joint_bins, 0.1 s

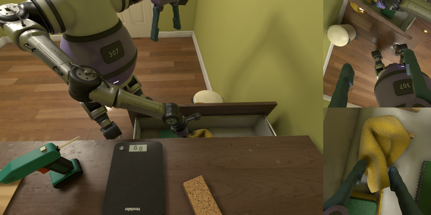R joints 70 -4 -111 38 -87 35 0, 641 32 43, 33 32 -89, 70 -71 0, 45. L joints 115 24 -90 96 -66 98 -107, 438 81 470, 0 0 -100, 0 -100 0, 100. Torso joints 158. Camera 805 -308 710, -46 44 -77, 71 70 -3

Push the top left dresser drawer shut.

136 133 126 142 125 131 139 115 124 133 126 134 124 121 136 255 128
